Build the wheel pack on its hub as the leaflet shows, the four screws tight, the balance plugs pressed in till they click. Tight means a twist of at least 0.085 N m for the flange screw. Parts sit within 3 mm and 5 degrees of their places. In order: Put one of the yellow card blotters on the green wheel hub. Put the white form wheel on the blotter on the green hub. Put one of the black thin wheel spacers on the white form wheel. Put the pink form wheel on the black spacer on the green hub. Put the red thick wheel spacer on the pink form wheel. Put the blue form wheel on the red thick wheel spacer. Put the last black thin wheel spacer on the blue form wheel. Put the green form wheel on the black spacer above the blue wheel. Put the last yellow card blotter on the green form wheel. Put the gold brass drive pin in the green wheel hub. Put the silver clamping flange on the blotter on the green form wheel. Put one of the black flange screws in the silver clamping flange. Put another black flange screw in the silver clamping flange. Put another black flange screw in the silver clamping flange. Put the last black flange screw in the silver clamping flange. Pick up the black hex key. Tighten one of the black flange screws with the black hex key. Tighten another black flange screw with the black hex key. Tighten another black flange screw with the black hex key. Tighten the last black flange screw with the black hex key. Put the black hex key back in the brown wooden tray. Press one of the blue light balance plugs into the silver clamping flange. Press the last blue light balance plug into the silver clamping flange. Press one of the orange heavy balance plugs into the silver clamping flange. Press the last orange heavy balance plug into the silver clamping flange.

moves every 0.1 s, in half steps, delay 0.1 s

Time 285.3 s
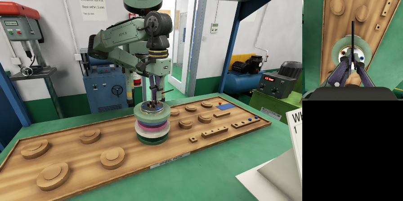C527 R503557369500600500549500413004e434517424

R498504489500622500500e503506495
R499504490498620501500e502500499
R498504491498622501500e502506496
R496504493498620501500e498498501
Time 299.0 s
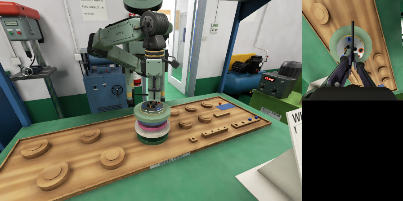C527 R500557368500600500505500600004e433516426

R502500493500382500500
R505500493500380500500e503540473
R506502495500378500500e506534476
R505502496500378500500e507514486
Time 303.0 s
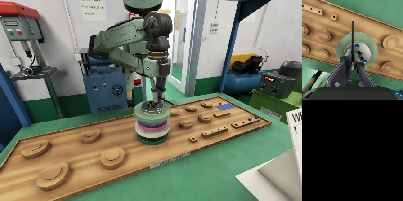C527 R502558367500600500415500448004e435518423

R493506498500624500500e494502505
R494502500500624500500e494506502
R494502502500620500500e494504502
R495502504498622501500e493502504
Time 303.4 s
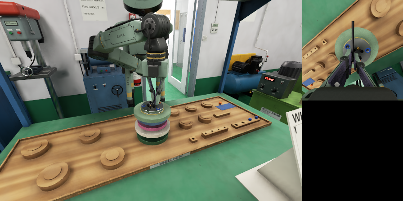C527 R501558367500600500406500534004e434518424

R497504505500624500500
R498504504500622500500e495500504
R500504506500620500500e497502503
R501502504500612500500
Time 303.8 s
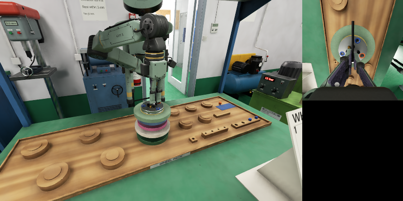C527 R500558368499600500468500595004e433518425

R501502502500572500500
R502502499500528500500
hold
hold
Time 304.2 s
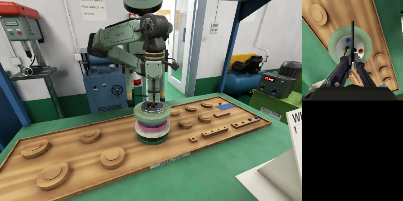C527 R500558369499600501512499599004e433516426

R502496499
R502488499499490498500
R502488496499448498500
R502492493499404498500e499530480
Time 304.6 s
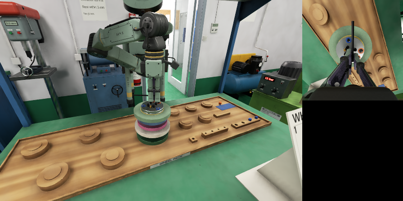C527 R500558369500600501510499600004e433516426

R502500493500382500500e500536476
R502500493498378501500
R506500495498376501500e505538475
R506500495500380500500e507524481
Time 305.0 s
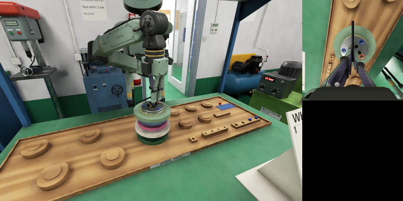C527 R500557367500600500436501577004e433523422

R506500498501380502500e506506492
R506500500498378501500e505506493
R506500500498380501500e503498500
R506500500500380500500e503502497
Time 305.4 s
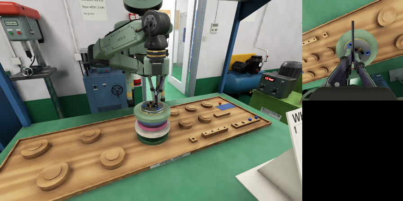C527 R502557367500600499401500488004e434527419

R507500502500378500500e503494500
R507500505500378500500e502500499
R505500506500376500500e500494503
R502500506500376500500e499504498
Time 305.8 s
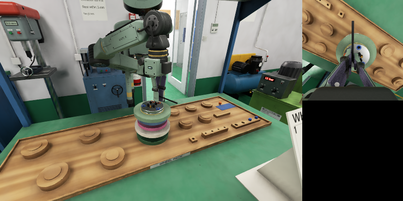C527 R503557367500600500448500415004e435526419

R501500507498380501500e498500501
R501502507500378500500e497506500
R498500507500378500500e497496505
R497500505500380500500e494504502
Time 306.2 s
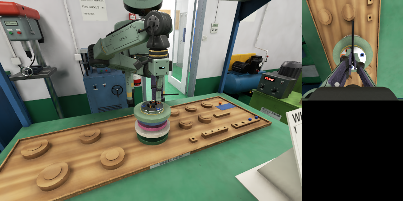C527 R503557369500600500533500406004e434527419

R494500505500376500500e494498505
R494500502500378500500e495500504
R494500502500380500500e494494508
R494500502500378500500e494504502
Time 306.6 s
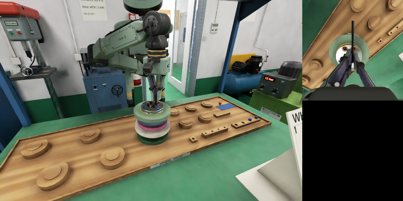C527 R502557369500600500595500468004e433526420

R493500501498378501500e495494507
R494502500500386500500e496506501
R497506500500430500500
R499512498500474500500
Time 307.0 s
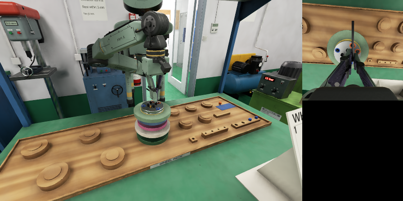C527 R501557370500600500587500549004e432526420

R500510500
R500508500
hold
hold
R503508500501546502500e499486508
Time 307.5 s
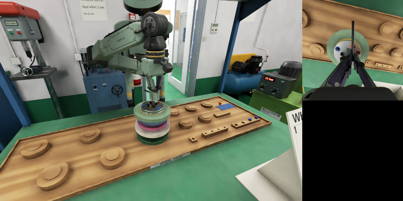C527 R501558370500600499585500553004e432528420

R506510500503592500500e500470516
R506510500502612499500e502466517
R507510499502612499500e503466516
R506510498500614500500e506464516
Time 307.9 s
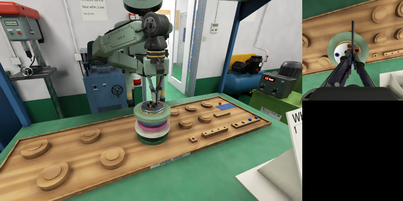C527 R501558370500600500600500504004e432523422

R507508496503614500500e505486503
R506508495502612499500e504496499
R506508495502614499500e503504495
R503508495500616500500e503498500
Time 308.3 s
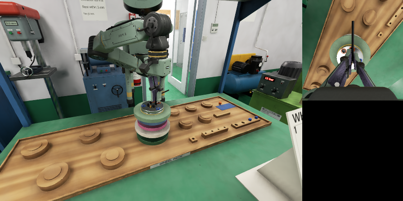C527 R502558369500600500572500430004e434518424

R503508495502612499500e502506496
R502508493502612499500e502500499
R500508494502614499500e500506494
R500508494500612500500e498500501
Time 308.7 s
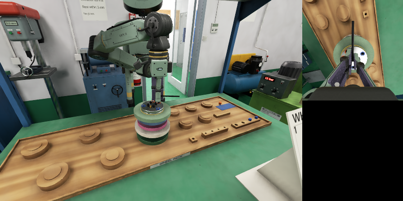C527 R503558368500600500497500400004e435518424

R498508494500614500500e497508497
R496508495499614498500e497502503
R496508495500616497500e494508500
R496508498500614497500e495500504
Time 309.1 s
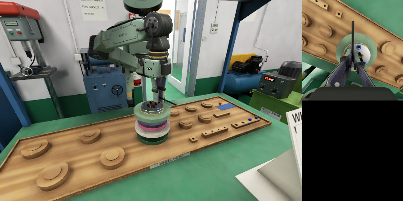C527 R502558367500600499425499433004e435518423

R496508498502608499500e494508500
R497508500500596500500e494506500
R497508500500580500500e497500503
R498508501500572500500e494508500
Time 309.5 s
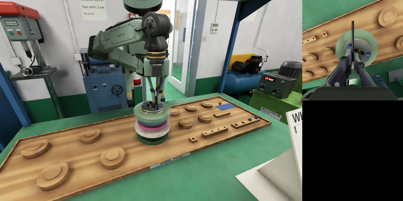C527 R501558367500600499400500504004e434518424

R497510503502570499500e494508500
R497510503502570499500
R497510503500570500500e495500504
R498510501500568500500e496510498
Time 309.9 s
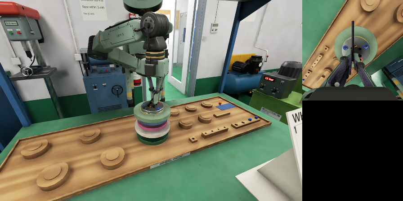C527 R500558367500600500415500552004e434518424

R498510501500568500500
R500510503500568500500e496504501
R500510503500570500500e495510497
R500510503502570499500e497500503
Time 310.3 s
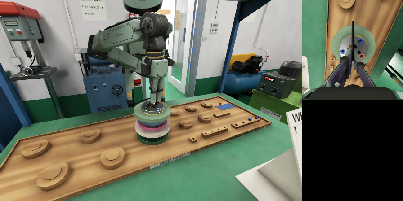C527 R500558368500600499449501586004e433518425

R500510503502570499500
R501510504500570500500
R503510503501568502500e497502500
R503510503501568502500e499506496
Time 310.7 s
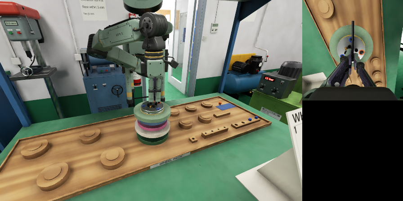C527 R500558369500600499497501600004e433516427

R503508503502564499500e500496503
R503508503500544500500
hold
hold
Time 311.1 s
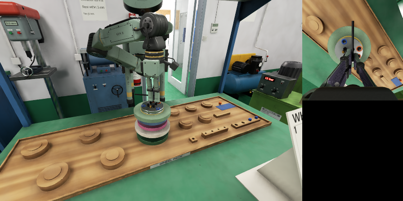C527 R500558369500600499537501593004e433515427

hold
R502502499
R500496497502494499500
R499494496500456500500
R499494496500414500500e500528482
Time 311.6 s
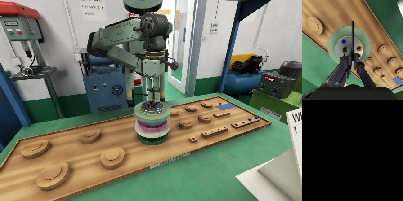C527 R500558369500600500538500593004e433515427

R500498494500394500500
R502500493500390500500
R502502493498388501500e505534475
R503500495500390503500
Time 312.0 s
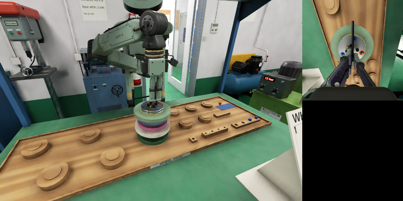C527 R500557368501600500467501594004e433523422

R505500496501388502500e506506492
R506502498500388500500e506502495
R506500498500390500500e504496499
R504500499500386500500e503500497
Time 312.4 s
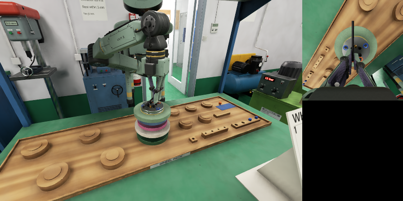C527 R501557367500600500409500541004e434526419

R506500500500388500500e503502497
R504500502500390500500e503496500
R505500503498390501500e502504496
R504500505500390500500e500498500
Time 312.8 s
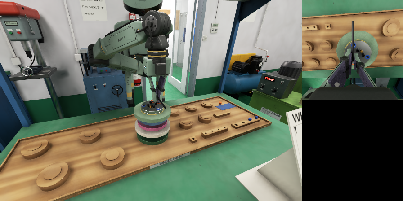C527 R502557367500600500408500460004e435526419

R504502505500390500500e500502500
R502502506500398500500e500502500
R503506503500434500500e498496504
R501510502500474500500e497488508
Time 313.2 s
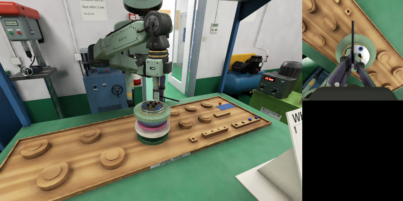C527 R503557368500600500464500407004e435527419

R500508500
hold
hold
R497508497500530500500
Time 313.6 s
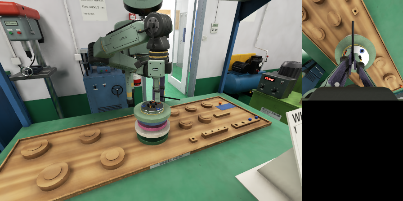C527 R503558368500600500475500403004e434525420

R496510495500558500500e498484510
R495510494502570499500e499480511
R498510494502572499500e499482511
R499510496500570500500e501484510
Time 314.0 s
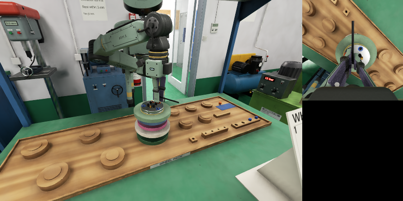C527 R503558368500600500445500416004e434522421

R497510497500572500500e499482511
R494508500500572500500
R494508500500572500500e496504501
R493508501503572500500e496508498
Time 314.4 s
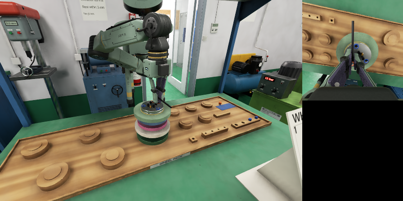C527 R502558367501600499412500453004e435518424

R493506498503572500500e497500503
R494504500501570502500e497506497
R494504500500572500500
R497504500500572500500
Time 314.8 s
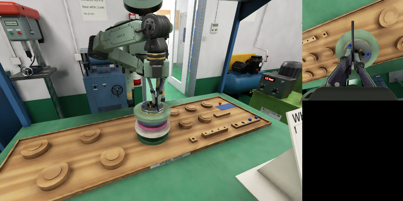C527 R501559367500600499400500502004e434519423

R502500499500480500500e503502497
hold
hold
hold
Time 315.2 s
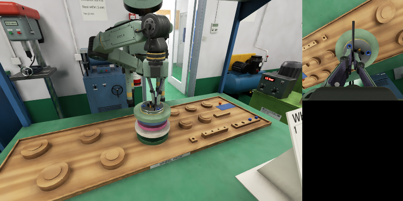C527 R501559367500600500400500506004e434519423

hold
R499502498500504500500
R499502498500516500500
R499502498501522502500
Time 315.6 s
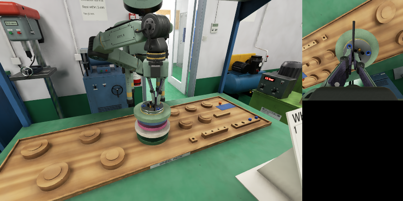C527 R501559367500600500400500508004e434519423

R499500498
hold
R500494500497502500500
R500490500
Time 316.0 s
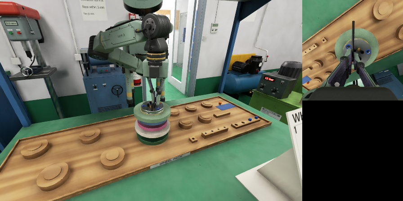C527 R501559367500600500401500517004e435518423

R500488500500500500500
R500490500
R500490500
R500490500
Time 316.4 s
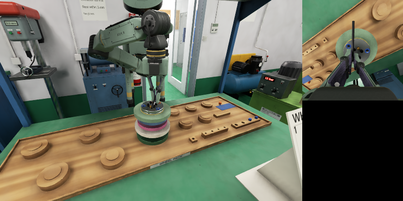C527 R501556366500600500401500517004e435517424

hold
hold
hold
R499500498500450500500e496514493
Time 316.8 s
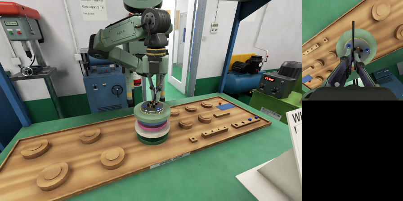C527 R501555367500600500401500517004e435517424

R497500497500400500500
R495502497500380500500e496538480
R496504498500378500500
R496502501500380500500e498530486
